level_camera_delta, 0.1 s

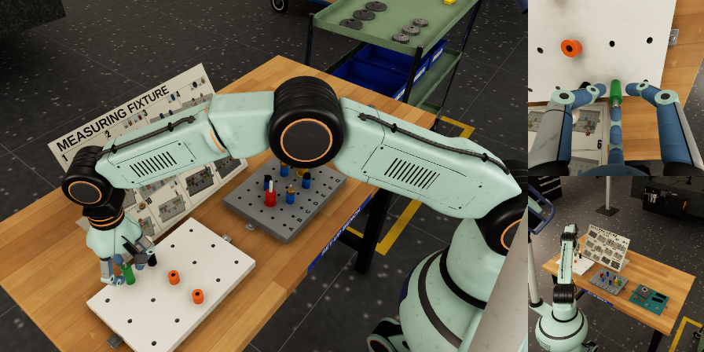R -268 709 482, 0 100 0, -96 0 -29, 34, tips 0 -25 146, 22 12 146, -22 12 146. Base. Camera 1619, 1 69 73, 100 -1 0

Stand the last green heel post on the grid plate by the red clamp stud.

R500501501500500500499t500502500i498499500m502499500 B500500500
